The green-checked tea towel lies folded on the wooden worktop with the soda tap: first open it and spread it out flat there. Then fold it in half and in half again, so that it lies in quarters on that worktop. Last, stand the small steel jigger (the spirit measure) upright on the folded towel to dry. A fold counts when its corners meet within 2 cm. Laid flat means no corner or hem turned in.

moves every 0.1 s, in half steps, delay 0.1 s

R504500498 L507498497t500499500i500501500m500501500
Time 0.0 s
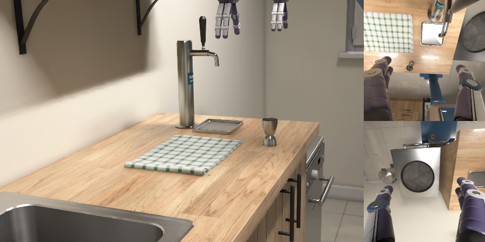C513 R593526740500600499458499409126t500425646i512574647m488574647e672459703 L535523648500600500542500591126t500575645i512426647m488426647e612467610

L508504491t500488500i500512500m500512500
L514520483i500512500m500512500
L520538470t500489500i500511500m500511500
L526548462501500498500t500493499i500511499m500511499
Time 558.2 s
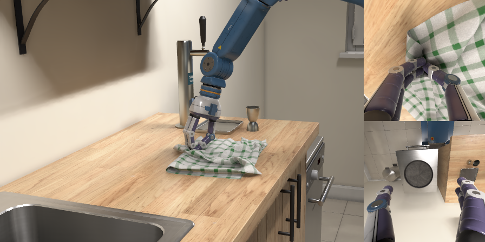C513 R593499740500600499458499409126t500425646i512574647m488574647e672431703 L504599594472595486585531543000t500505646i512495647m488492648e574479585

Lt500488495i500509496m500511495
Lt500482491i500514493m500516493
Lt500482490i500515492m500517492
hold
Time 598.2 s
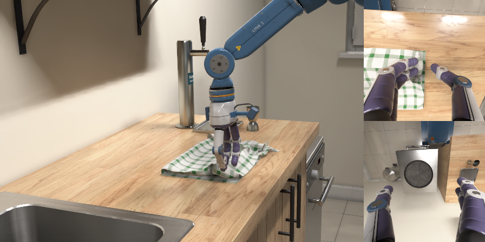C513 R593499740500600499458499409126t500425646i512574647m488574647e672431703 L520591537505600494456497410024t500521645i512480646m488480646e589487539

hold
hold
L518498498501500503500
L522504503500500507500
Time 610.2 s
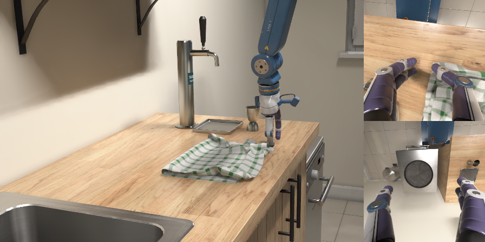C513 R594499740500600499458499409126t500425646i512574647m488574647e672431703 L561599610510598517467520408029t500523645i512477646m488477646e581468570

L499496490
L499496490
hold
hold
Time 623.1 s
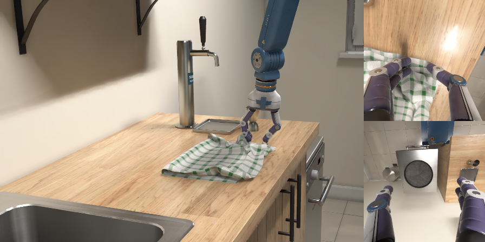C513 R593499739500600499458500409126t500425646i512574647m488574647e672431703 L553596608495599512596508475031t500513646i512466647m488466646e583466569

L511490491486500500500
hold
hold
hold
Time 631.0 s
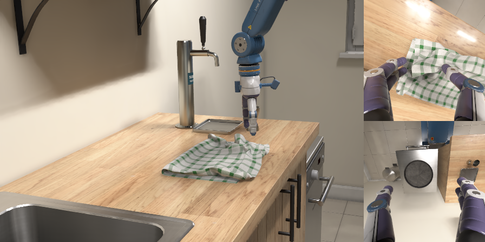C513 R593499740500600499458499409126t500425646i512574647m488574647e672431703 L544587600504600498488499401070t500544645i512457647m488457646e585462571

L501496477501564498500
L502496479501556498500
L503496481501544498500
L506498484500526500500
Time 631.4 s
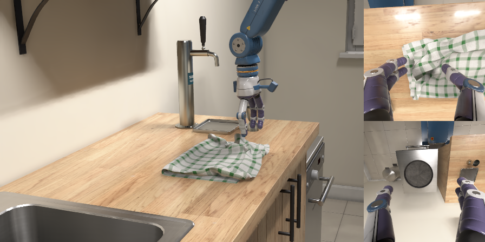C513 R593499740500600499458499409126t500425646i512574647m488574647e672431703 L543587597505600498446501416070t500544645i512457647m488457646e585463567

hold
L508498491498500499500
hold
hold
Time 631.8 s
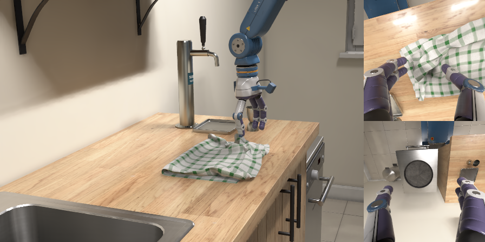C513 R593499740500600499458499409126t500425646i512574647m488574647e672431703 L543587596505600498436502423070t500544645i512457647m488457646e585464566

L510500492500510500500t500494500i500506500m500506500
L516502491502522501500t500488500i500512500m500512500
L520504492502528501500t500498500i500502500m500502500
L520504492503532502500t500490499i500508499m500508499
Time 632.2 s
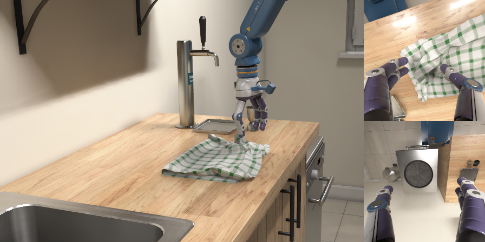C513 R593499740500600499458499409126t500425646i512574647m488574647e672431703 L543588597505600499430502429061t500539645i512462647m488461647e585464566

L521504490504534501500t500498500i500502500m500501500
L521504490504536501500t500488498i500509499m500509499
L520504492502532501500t500499500i500503500m500503500
L518504491502526501500t500493499i500505499m500505499
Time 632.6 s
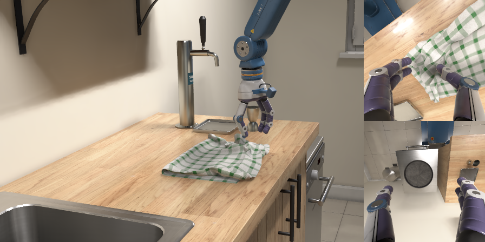C513 R593499740500600499458499409126t500425646i512574647m488574647e672431703 L546589597503600501415504448048t500532645i512467646m488467646e586465563

L516502491500516500500t500503501i500499501m500500501
L511498491
hold
hold
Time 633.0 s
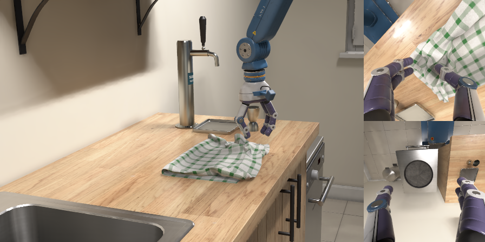C513 R593499740500600499458499409126t500425646i512574647m488574647e672431703 L547590597503600501409503460044t500530645i512469647m488469646e586465563

Li500490500m500510500
Li500483500m500508501
Li500483500m500509501
Li500483499m500509500
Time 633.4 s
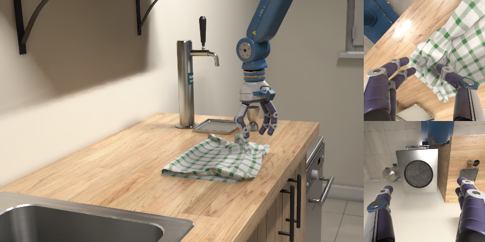C513 R593499740500600499458499409126t500425646i512574647m488574647e672431703 L547590597503600501409503459048t500532645i512458647m488476647e586465563

Li500483498m500511499
Li500484498m500510499
Li500488498
Li500491499
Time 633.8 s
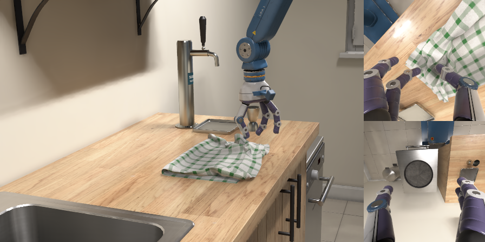C513 R593499740500600499458499409126t500425646i512574647m488574647e672431703 L547590597503600501409503459052t500532645i512439646m488487647e586465563

Li500493499
Li500494499
Li500494499
Li500495499
L509498490i500495500
L509504490i500495499
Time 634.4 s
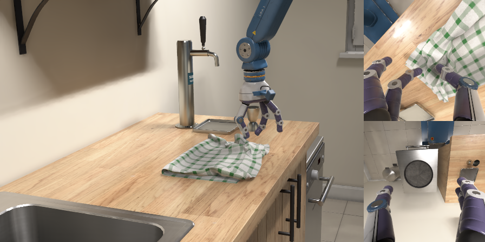C513 R593499740500600499458499409126t500425646i512574647m488574647e672431703 L547590597503600501409503459056t500532645i512428644m488489647e586465563

L509514490i500495499
L509520490i500495499
L509522490i500495499
L511524491i500495498
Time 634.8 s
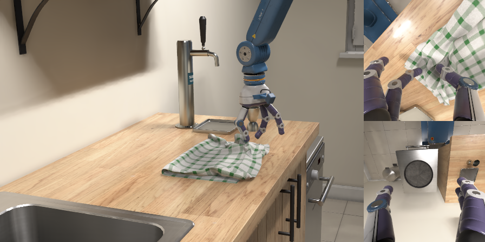C513 R593499740500600499458499409126t500425646i512574647m488574647e672431703 L547593597503600501409504459060t500532645i512421643m488489647e584466564

L511524491i500494498
L508520491i500494498
L508516491i500495498
hold
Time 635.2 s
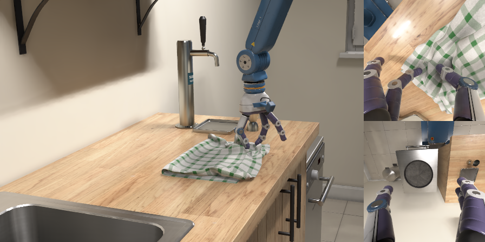C513 R593499740500600499458499409126t500425646i512574647m488574647e672431703 L547599597503600501409504459063t500532645i512414641m488489647e581469567

L511500491
hold
hold
Lm500491500
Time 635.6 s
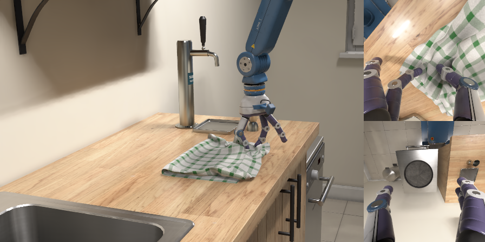C513 R594499740500600499458499409126t500425646i512574647m488574647e672431703 L547600597503600501409503459065t500532645i512412640m488489647e581470568

hold
Lm500489501
Lm500488501
Lm500487501
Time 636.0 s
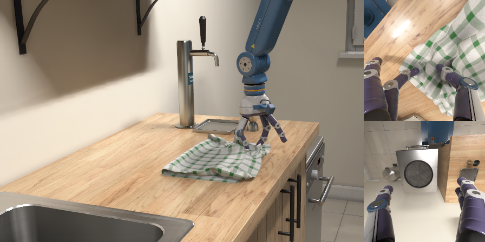C513 R594499740500600499458499409126t500425646i512574647m488574647e672431703 L547600597503600501409503459068t500532645i512412640m488481646e581470568

Lm500487501
Lm500487501
Lm500487500
Lm500487500
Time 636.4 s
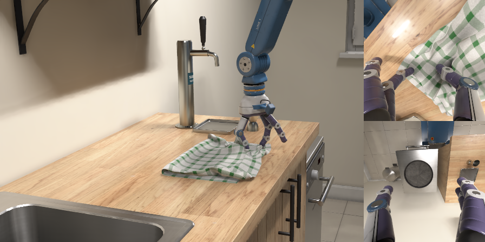C513 R593499740500600499458499409126t500425646i512574647m488574647e672431703 L547600597503600501409503459074t500532645i512412640m488470647e581470568

Lm500487500
hold
hold
hold
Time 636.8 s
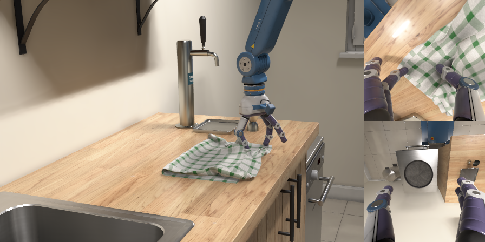C513 R593499740500600499458499409126t500425646i512574647m488574647e672431703 L547600597503600501409503459080t500532645i512412640m488458647e581470568

hold
L512496489
L512492489
L509486490
L509476490
L509464490
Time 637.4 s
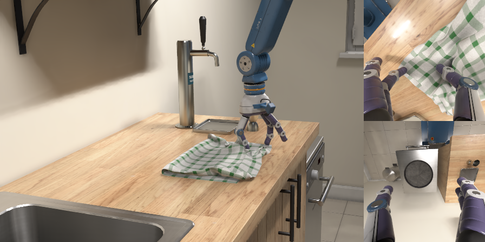C513 R593499740500600499458499409126t500425646i512574647m488574647e672431703 L547599597503600501409503459081t500532645i512412640m488456647e581469567

L512456489
L511458491
L509466490
L509478490
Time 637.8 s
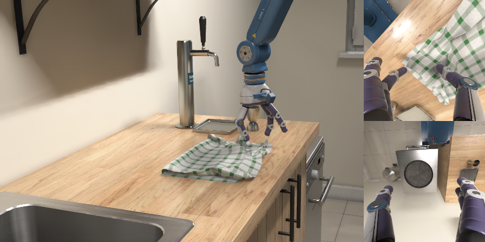C513 R593499740500600499458499409126t500425646i512574647m488574647e672431703 L547591597503600502409503459081t500532645i512412640m488456647e585465563

hold
hold
hold
L503494473498480499500
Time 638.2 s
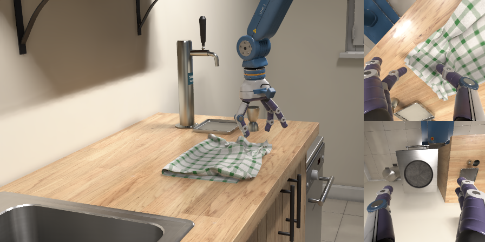C513 R593499740500600499458499409126t500425646i512574647m488574647e672431703 L547589597503600501409503459081t500532645i512412640m488456647e586464562

L496492456498458499500
L490490440499440502500
L486488431497430501500
L486486428496426499500
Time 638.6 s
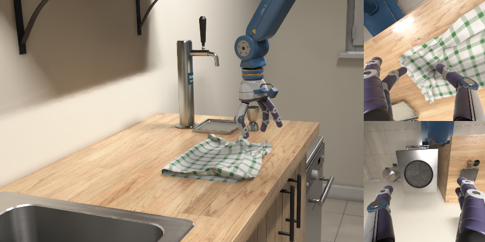C513 R593499740500600499458499409126t500425646i512574647m488574647e672431703 L544588591502600502422503437081t500532645i512412640m488456647e589467553

L485486429496424499500
L486486431496424499500
L488486429496424499500
L487488426496424499500
